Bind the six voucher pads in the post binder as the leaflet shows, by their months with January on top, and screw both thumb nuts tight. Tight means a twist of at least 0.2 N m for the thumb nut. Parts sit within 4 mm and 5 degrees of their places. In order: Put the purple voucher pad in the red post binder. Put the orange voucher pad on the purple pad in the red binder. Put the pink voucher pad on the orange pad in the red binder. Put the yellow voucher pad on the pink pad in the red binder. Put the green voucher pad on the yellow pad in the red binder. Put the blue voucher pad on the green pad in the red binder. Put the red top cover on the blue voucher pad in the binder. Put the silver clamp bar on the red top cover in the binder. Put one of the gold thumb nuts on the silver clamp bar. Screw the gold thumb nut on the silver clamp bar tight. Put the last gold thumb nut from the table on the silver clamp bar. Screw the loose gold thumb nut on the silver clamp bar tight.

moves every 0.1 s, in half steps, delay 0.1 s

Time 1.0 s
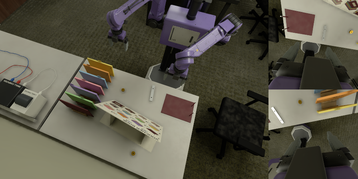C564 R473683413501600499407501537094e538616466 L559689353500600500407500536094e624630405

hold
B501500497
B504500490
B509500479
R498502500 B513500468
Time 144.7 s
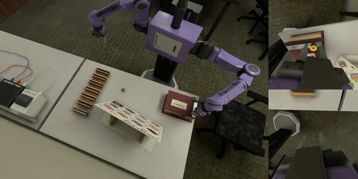C564 R435713454502600500401502517042e509619444 L604737319493599507435500424036e675684365

hold
hold
hold
hold
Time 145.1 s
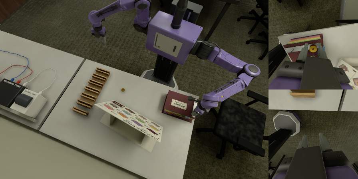C564 R435713454502600500401502517042e509619444 L604737319500600500435500424036e674683364

hold
hold
L498500502
L498502502502502500464
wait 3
L500502502500502500500
L500502502500516500500
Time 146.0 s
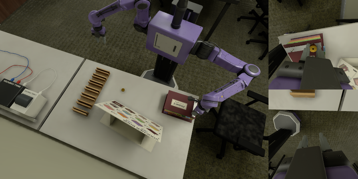C564 R435713454502600500401502517042e509619444 L604737319500600500434500425025e674683364

L500502502500530500500
L500502502502542500500
L500502502502548500500
L500502502502548500500
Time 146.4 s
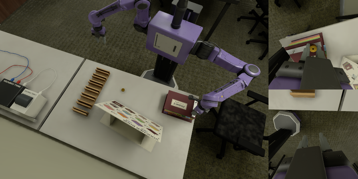C564 R435713454502600500401502517042e509619444 L604737319500600500425500434025e674683364

L498502502500554500500
L498502502500580500500
L498502502500606500500
L500502500502602500500
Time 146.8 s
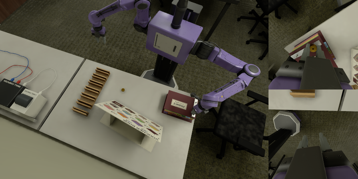C564 R435713454502600500401502517042e509619444 L604737319500600500408500461025e674683364

L498502500500582500500
L498502500500562500500
L498502500500552500500
L498502500500550500500
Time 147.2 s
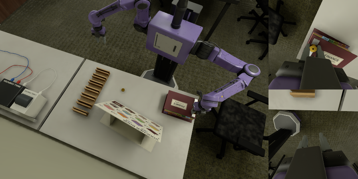C564 R435713455502600500401502517042e509619444 L604737319500600500401500511025e674683364

L498502500500554500500
L498502500500580500500
L498502500500610500500
L498502500500634500500
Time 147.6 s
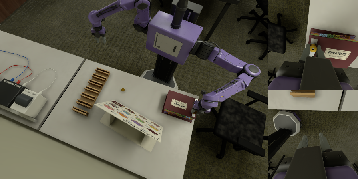C564 R435713454502600500401502517042e509619444 L604737319500600500409500542025e674683364

L498502500500644500500
L498502500500646500500
L498502500500646500500
L498502500500646500500
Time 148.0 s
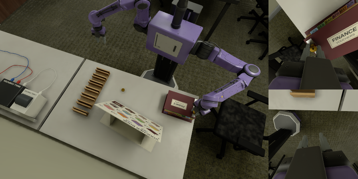C564 R435713454502600500401502517042e509619444 L604737318500600500465500594025e674683364

L498504502500646500500
L498502502500646500500
L498502502500646500500
L498504502502648500500
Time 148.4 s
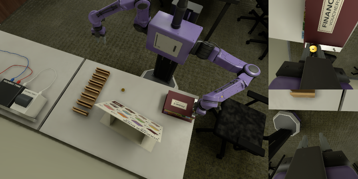C564 R435713454502600500401502517042e509619444 L604737318500600500546500589025e674683364

L498504502502648500500
L498504502502648500500
L498504502502646500500
L498504502502646500500
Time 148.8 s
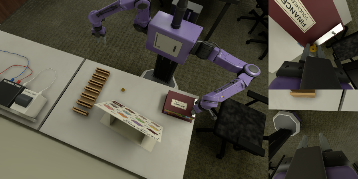C564 R435713455502600500401502517042e509619444 L604737318500600500597500525025e674683364

L498504502502646500500
L498504502502646500500
L498504502502646500500
L498504502502648500500
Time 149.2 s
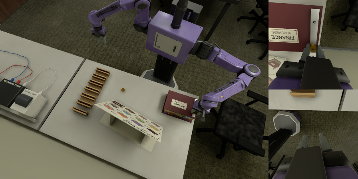C564 R435713455502600500401502517042e509619444 L603737318500600500584500445025e674683364

L500504502502640500500
L500504502502602500500
hold
hold
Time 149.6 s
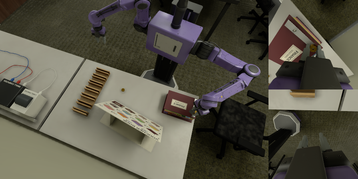C564 R435713454502600500401502517042e509619444 L604737319501600500521500402025e674683364

hold
hold
L500500500500500500500
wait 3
L500500500500500500514
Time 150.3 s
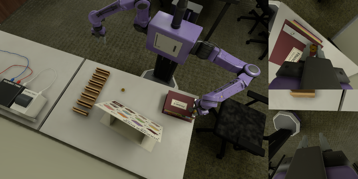C564 R435713454502600500401502517042e509619444 L604737319501600500513500401025e674683364

L500500500500500500511
L500500500500496500500
L500502500500462500500
L500502500500414500500
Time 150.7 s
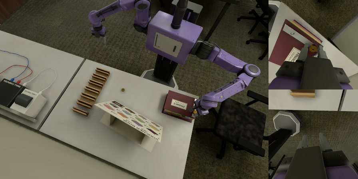C564 R435713454502600500401502517042e509619444 L604738319501600500513500401036e674683364

L500502502500372500500
L500500502500352500500
L500500502500348500500
L500500500500346500500
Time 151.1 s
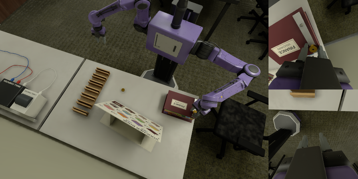C564 R435713454502600500401502517042e509619444 L603738319500600501566500425036e674683364

L500500500500346500500
L498500500500346500500
L500500500500346500500
L500500500500346498500
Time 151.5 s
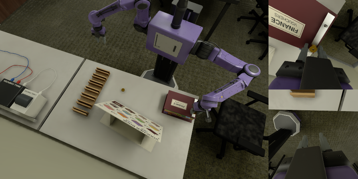C564 R435713454502600500401502517042e509619444 L603738318499600501600500504036e674683364

L500500500500346498500
L500500500500346498500
L500500500500348500500
L500498500500348500500
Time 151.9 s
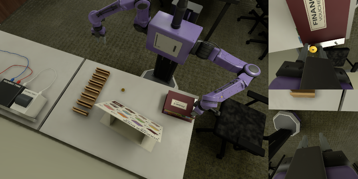C564 R435713454502600500401502517042e509619444 L604738318500600500560500580036e674682364

L500500500500346500500
L500500500500346498500
L500500500500346498500
L500498500500346498500
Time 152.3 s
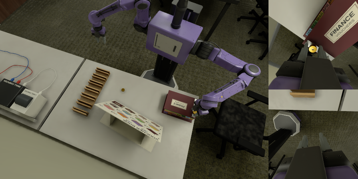C564 R435713454502600500401502517042e509619444 L604738318500600500476500597036e674682364

L500500500500346500500
L500500500500346500500
L500500500500346500500
L500500500500346500500
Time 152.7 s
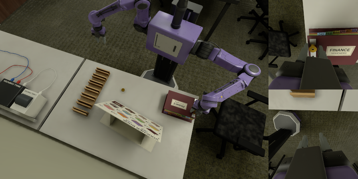C564 R435713454502600500401502517042e509619444 L604738318500600500410500543036e674682364

L500500500500346500500
L500500500500346500500
L500500500500348500500
L500500500500350500500
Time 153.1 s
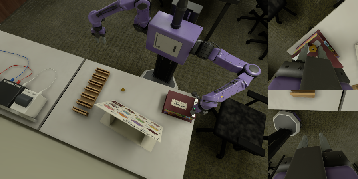C564 R435713454502600500401502517042e509619444 L604738319500600500410501457036e674682364

L500500500500386500500
L500500502500434500500
hold
hold
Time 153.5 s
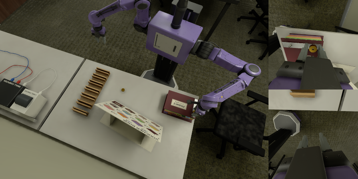C564 R435713454502600500401502517042e509619444 L604738319500600501459501409036e674682364

L500500500
hold
hold
L500500500500500498464
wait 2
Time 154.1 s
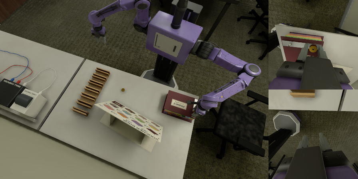C564 R435713454502600500401502517042e509619444 L604738319500600501461501408035e674682364

L500500500500500500500
L500500500500518500500
L500500500500564500500
L500500500500610500500
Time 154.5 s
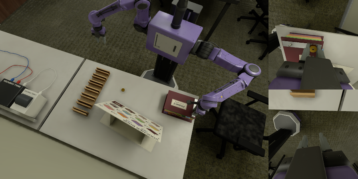C564 R435713454502600500401502517042e509619444 L604738319501600501457501410025e674681364

L500500500500640500500
L500500500500648500500
L500500498500652500500
L500500498500652500500
